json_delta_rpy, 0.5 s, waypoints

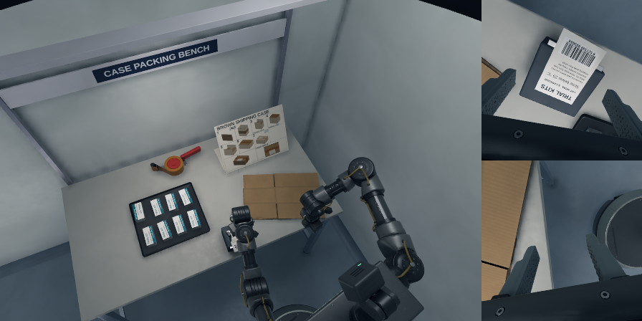R 441 -261 146, -1 -17 -99, -100 4 0, 60. L 600 43 147, 0 0 -100, 0 100 0, 110. Base. Camera 130 388 1649, 45 -32 -83, -56 -83 2

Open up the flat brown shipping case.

{"right": {"position": {"x": 1.0, "y": 0.5, "z": -0.6}, "rotation": {"roll": 0.0, "pitch": 0.0, "yaw": -0.1}}, "left": {"position": {"x": 0.0, "y": 0.4, "z": -0.3}}, "base": {"forward": 28.0, "left": -0.6, "turn_left": -2.8}}
